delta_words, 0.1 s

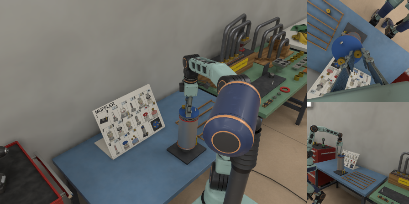R 174 833 1128, 1 100 0, 3 0 -100, 23. Base. Camera 1144, 0 57 82, 100 0 0

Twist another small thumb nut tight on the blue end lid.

R up 1 cw 27 close 10 B500500500
